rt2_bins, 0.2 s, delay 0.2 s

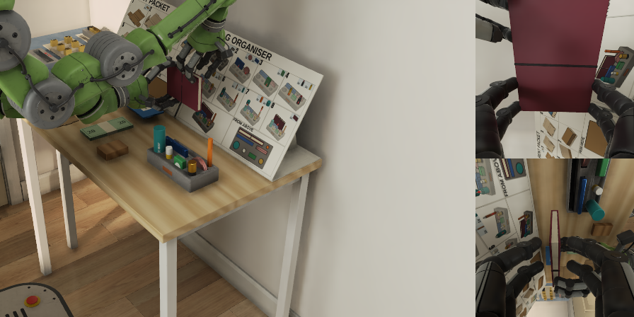R 602 -43 242, -5 34 -94, -99 -14 0, 32, tips 18 -24 147, 18 24 147, -18 24 147, -18 -24 147. L 578 49 184, 99 13 0, 0 0 -100, 92, tips 18 54 147, 18 -54 147, -18 -54 147, -18 54 147. Base. Camera -134 -1261 878, 50 69 -53, 83 -56 6

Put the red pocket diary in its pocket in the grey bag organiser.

0 128 129 124 128 129 126 210 128 133 128 128 124 128 128 124 128 128 132 128 128 128 128 128 128 128 99 128 128 128 128 128 128 128 128 128 128 128 128 128 128 128
